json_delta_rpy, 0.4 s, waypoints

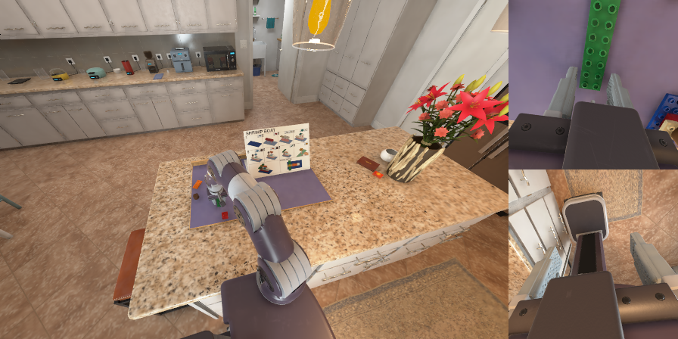R 329 -114 1221, 0 0 -100, 0 -100 0, 94. L -97 655 961, -1 17 -99, 100 4 0, 42. Base. Head 76 45. Camera -41 82 1743, 17 69 -70, 97 -24 0

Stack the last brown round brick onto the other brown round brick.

{"right": {"position": {"x": 0.3, "y": 0.3, "z": -0.1}}, "left": {"position": {"x": 1.9, "y": -2.1, "z": 26.0}, "rotation": {"roll": -9.4, "pitch": -0.4, "yaw": 0.0}}}
